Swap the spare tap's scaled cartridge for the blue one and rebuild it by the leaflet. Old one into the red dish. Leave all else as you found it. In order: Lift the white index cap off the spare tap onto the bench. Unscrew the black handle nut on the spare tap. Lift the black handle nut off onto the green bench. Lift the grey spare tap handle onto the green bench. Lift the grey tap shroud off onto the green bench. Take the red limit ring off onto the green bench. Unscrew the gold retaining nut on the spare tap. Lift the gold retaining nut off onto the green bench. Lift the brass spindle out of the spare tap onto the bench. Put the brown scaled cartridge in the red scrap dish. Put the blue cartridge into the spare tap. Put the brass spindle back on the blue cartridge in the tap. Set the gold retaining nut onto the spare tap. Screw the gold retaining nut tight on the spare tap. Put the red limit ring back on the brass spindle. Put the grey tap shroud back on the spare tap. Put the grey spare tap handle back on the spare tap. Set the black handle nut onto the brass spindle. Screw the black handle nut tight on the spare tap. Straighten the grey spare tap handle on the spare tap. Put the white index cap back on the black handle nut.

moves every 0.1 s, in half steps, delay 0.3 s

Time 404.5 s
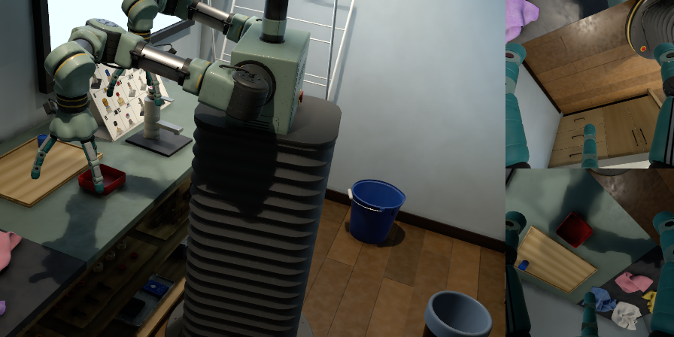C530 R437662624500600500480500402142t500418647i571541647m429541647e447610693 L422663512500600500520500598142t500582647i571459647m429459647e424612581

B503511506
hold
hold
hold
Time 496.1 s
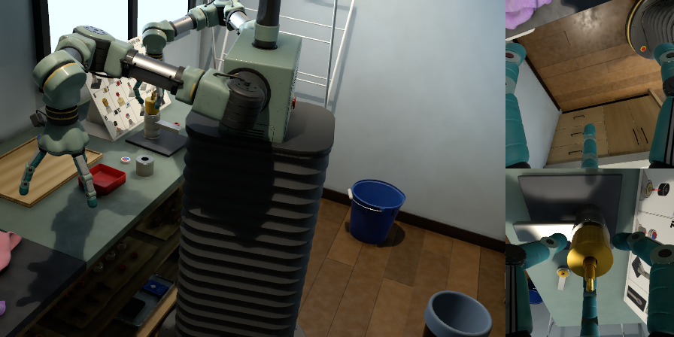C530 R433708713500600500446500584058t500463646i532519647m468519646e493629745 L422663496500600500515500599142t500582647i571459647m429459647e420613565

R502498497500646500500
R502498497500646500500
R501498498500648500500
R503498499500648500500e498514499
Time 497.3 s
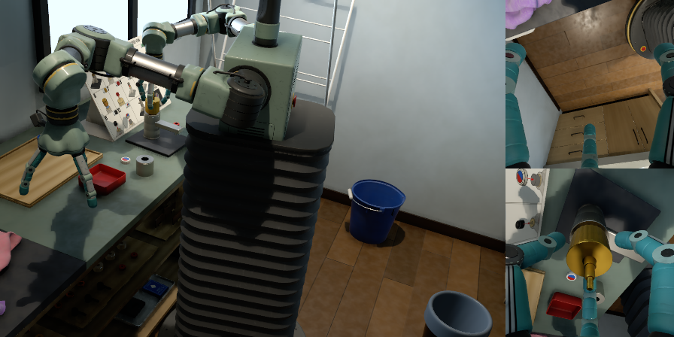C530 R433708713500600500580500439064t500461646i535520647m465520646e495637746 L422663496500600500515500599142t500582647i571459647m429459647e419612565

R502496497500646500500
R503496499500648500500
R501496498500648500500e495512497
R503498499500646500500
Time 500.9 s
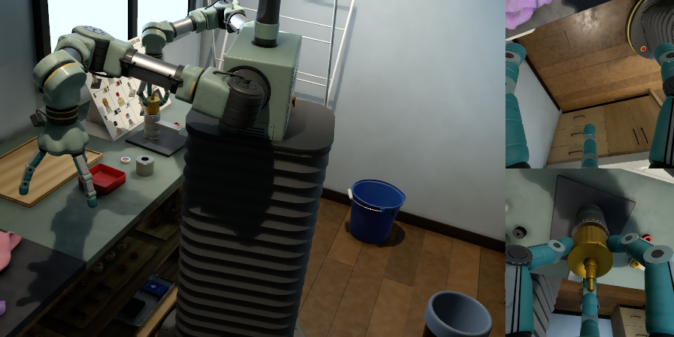C530 R433708713500600500555500583043t500471645i526514646m474515646e494632746 L422663496500600500515500599142t500582647i571459647m429459647e419613565

R503496499500364500500
R503496499500364500500
R503494499500364500500e493478496
R503494499500364500500
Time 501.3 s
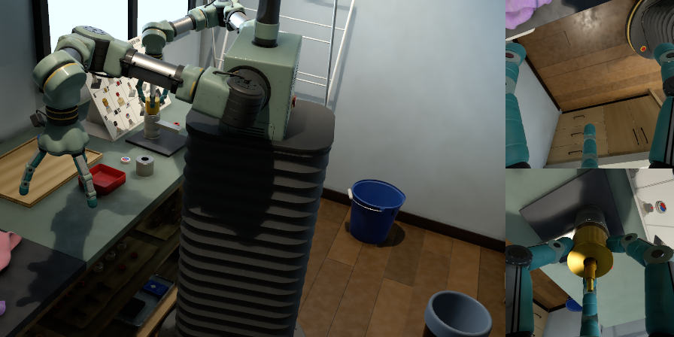C530 R433708713500600500475500597043t500471645i526514646m474515646e493630745 L422663496500600500515500599142t500582647i571459647m429459647e419613565

R503494499500370500500t500525488i466482480m534483480
R503494499500410500500t500509497i487493496m513494496
R501496498500464500500t500499500i501500500m499500500
R501496498500538500500t500498500i501500500m499501500
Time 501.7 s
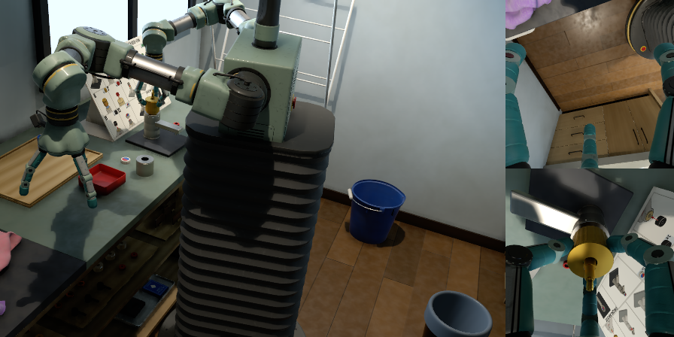C530 R433708713500600500412500547043t500471645i526514646m474515646e493627745 L422663496500600500515500599142t500582647i571459647m429459647e420613565

R501498498500596500500t500497500i502501500m498501500
R501498498500634500500t500497500i502502500m497501500
R501498498500646500500t500493501i506505500m493503500
R503496499500646500500i505504500
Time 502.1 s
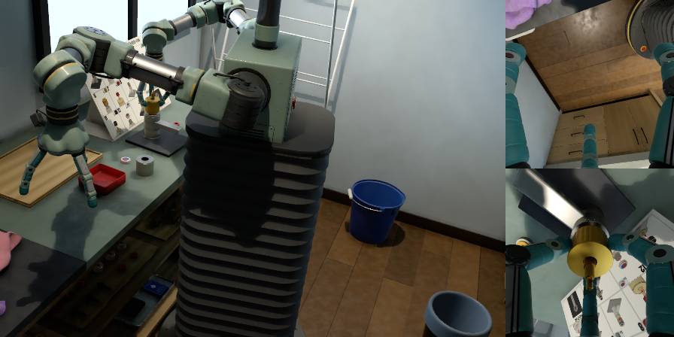C530 R433708713500600500406500535049t500468646i529515646m472517646e493626745 L422663496500600500515500599142t500582647i571459647m429459647e420613565

R504496498500646500500m496502500
R504498498500646500500t500498500m499501500e497512501
R502498497500646500500
R501496498500646500500
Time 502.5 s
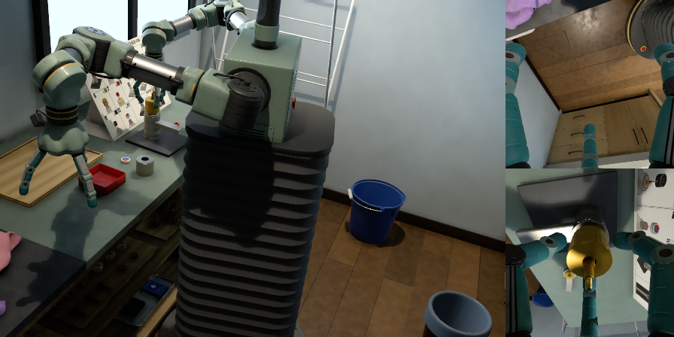C530 R433708713500600500466500594062t500462646i534519647m466519646e493629745 L422663496500600500515500599142t500582647i571459647m429459647e420613565

R503498499500646500500
R503498499500648500500
R503498499500648500500
R501496498500646500500
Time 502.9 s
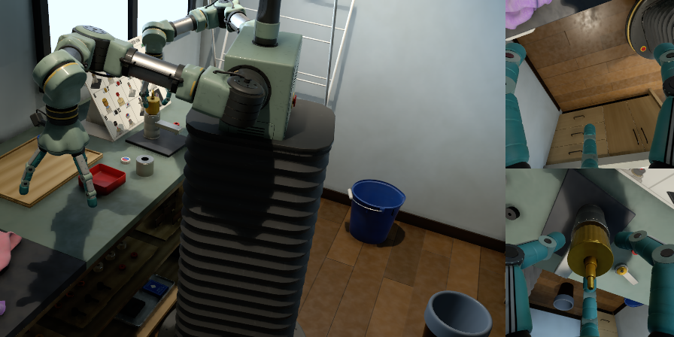C530 R433708713500600500552500586063t500460646i534520647m466520646e494631746 L422663496500600500515500599142t500582647i571459647m429459647e419612565

R501496498500646500500e497512498
R501496498502646501500
R502498497500646500500
R502498497500646500500
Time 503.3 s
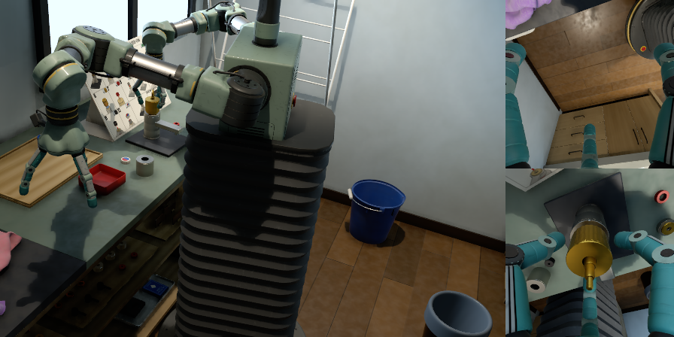C530 R433708713500600499599500513063t500460646i534520647m466520646e495635746 L422663496500600500515500599142t500582647i571459647m429459647e419613565

R502498497500646500500
R504496498500648500500
R502496497500646500500e497514498
R503496499500646500500
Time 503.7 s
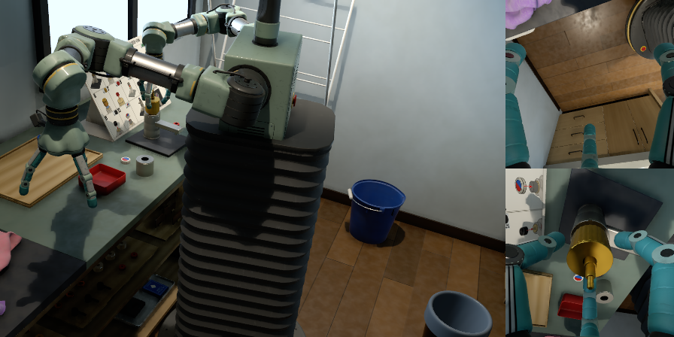C530 R433708713499600500580500440063t500460646i534520647m466520646e495637746 L422663496500600500515500599142t500582647i571459647m429459647e419613565

R501496498500646500500
R501496498500648500500
R501498498500646500500
R503498499500646500500
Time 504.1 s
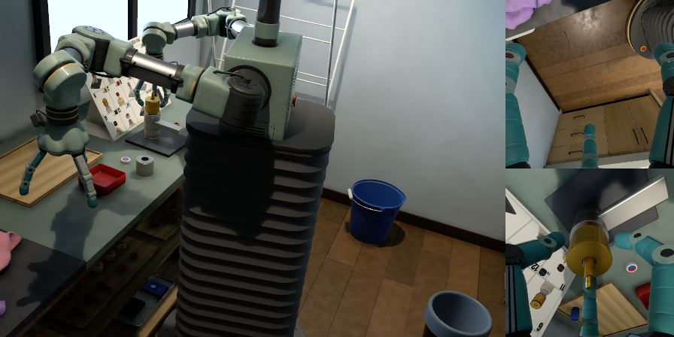C530 R433708713500600500492500400063t500460646i534520647m466520646e496640746 L422663496500600500515500599142t500582647i571459647m429459647e419613565

R503498499500638500500t500504500i496498500m503498500e495512497
R502498497500598500500t500505500m504498500
R502496497500552500500i496497500m504498500
Rt500505500i496497500m504498500
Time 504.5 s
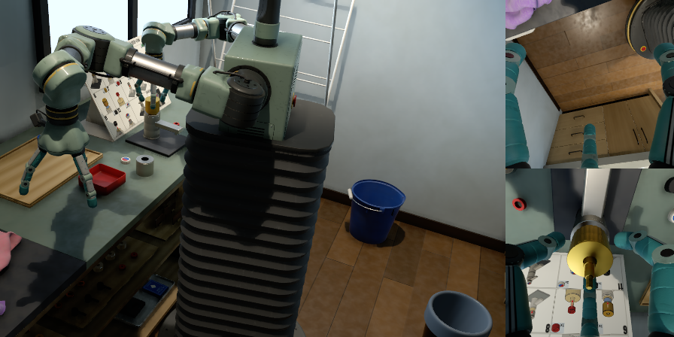C530 R433708714500600500417500444063t500460646i534520647m466520646e496643746 L422663496500600500515500599142t500582647i571459647m429459647e419613565

Rt500504500i496497500m504498500
R503498499t500504500i496498500m504498500
Rt500505500i496498500m504498500
Rt500506499i492496498m507496498
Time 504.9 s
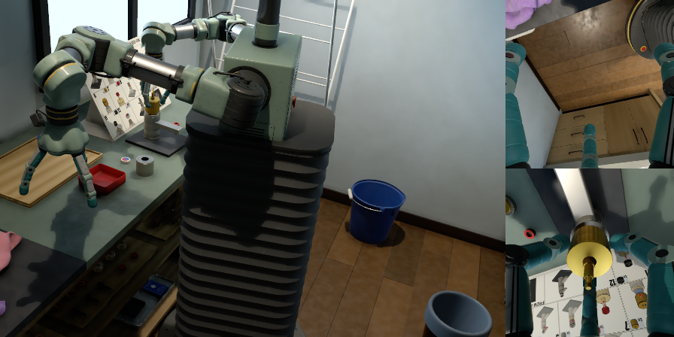C530 R433708713500600500403500474053t500466646i530517647m470518646e496644746 L422663496500600500515500599142t500582647i571459647m429459647e419613565

R501498498500492500500t500519492i475486487m524485488
R501498498500454500500t500531484i462478474m538477475
R501496498500410500500t500535480i458476468m542476469
R501496498499376502500t500534481i460476470
R500494500499366502500
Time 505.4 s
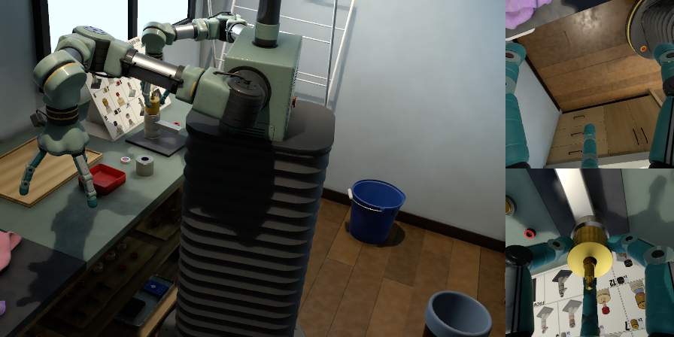C530 R433708713500600500403500474046t500470647i527515647m472516647e496644746 L422663496500600500515500599142t500582647i571459647m429459647e419613565

R501494498500364500500
R501494498500364500500
R502494497500362500500
R502494497500362500500
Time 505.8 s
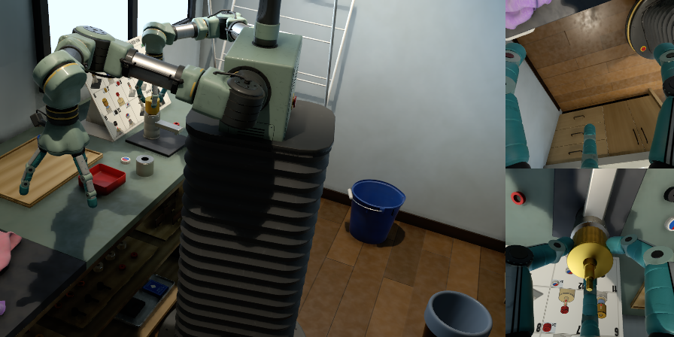C530 R433708713500600500430500429043t500471646i525515646m474516646e496642746 L422663496500600500515500599142t500582647i571459647m429459647e419613565

R502494497500362500500
R502494497500364500500e488478498
R502494497500364500500
R503494495500364500500
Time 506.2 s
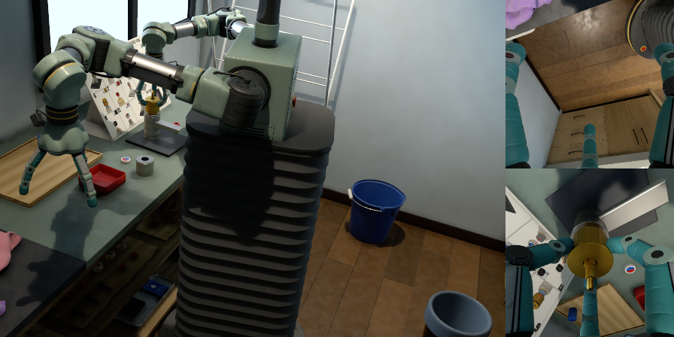C530 R433708714500600500516500401043t500472646i525515646m474516646e496640746 L422663496500600500515500599142t500582647i571459647m429459647e419613565

R503494495500362500500
R503494495500362500500
R505494496500362500500
R505494496500364500500
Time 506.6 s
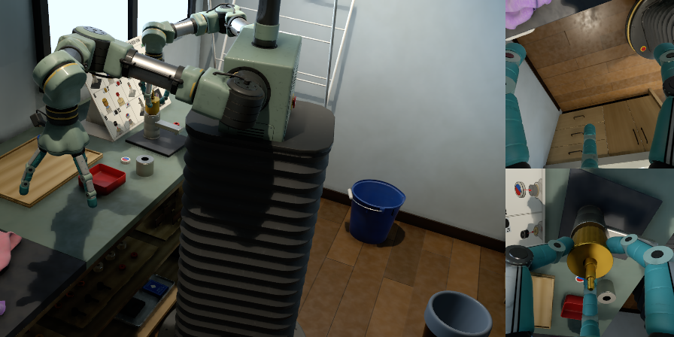C530 R433708714500600500584500445043t500471646i525515646m474516646e495636746 L422663496500600500515500599142t500582647i571459647m429459647e419613565

R505492496500364500500
R504492498500364500500
R504492498500364500500e492482498
R505492499500364500500e490480497 Le500498504
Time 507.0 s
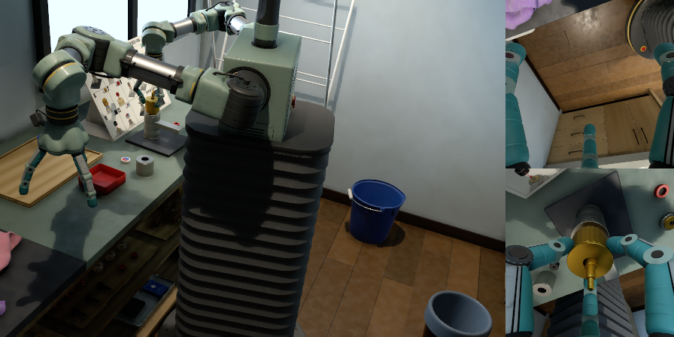C530 R433708714500600500597500526043t500471646i525515646m474516646e494634746 L422663496500600500515500599142t500582647i571459647m429459647e419613564

R505492499500364500500e490480497
R504492498500362500500e493482496
R504492498500362500500
R503492499502364501500
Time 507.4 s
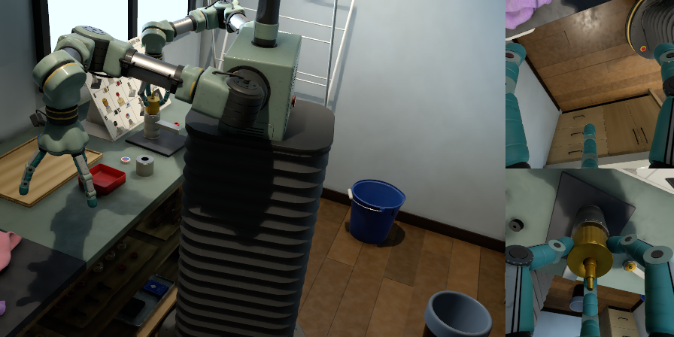C530 R433708713500600500555500583043t500471646i525515646m474516646e494631746 L422663496500600500515500599142t500582647i571459647m429459647e419612564

R503490499502364501500
R503490499500364500500
R503490499500362500500
R503492499500370500500m540474470
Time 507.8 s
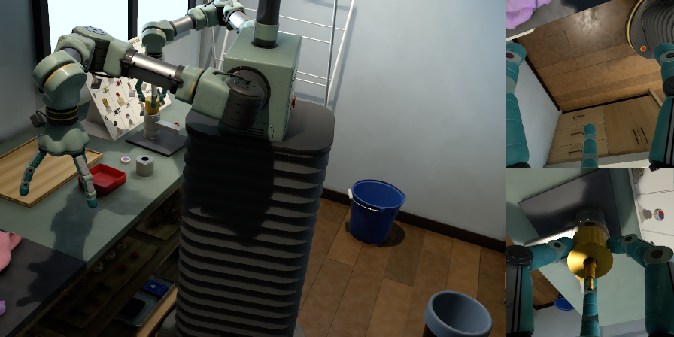C530 R433708713500600500465500594043t500472646i525515646m474516646e493629745 L422663496500600500515500599142t500582647i571459647m429459647e420613565

R503496499500410500500
R501496498500454500500
R501496498
hold
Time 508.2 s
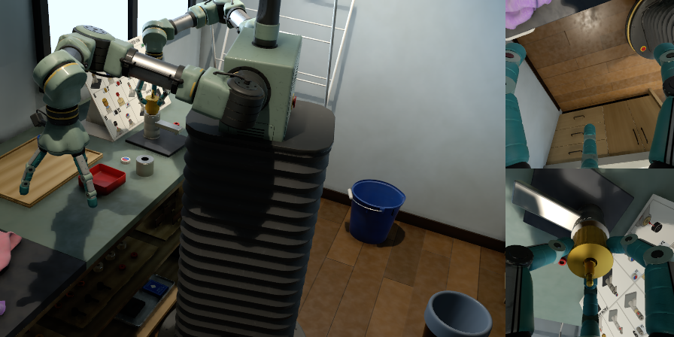C530 R433707713500600500408500538043t500472646i525515646m474516646e493626745 L422663496500600500515500599142t500582647i571459647m429459647e420612565

hold
R501484498
R501472498
R501458498
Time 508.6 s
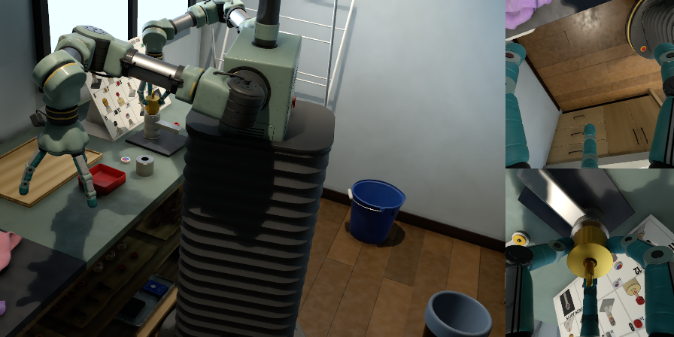C530 R433707713500600500402500519043t500472646i525515646m474516646e493626745 L422663496500600500515500599142t500582647i571459647m429459647e420613565

R504452498
R504436498
R504422498e504464498
R503412499500504500500e506456497
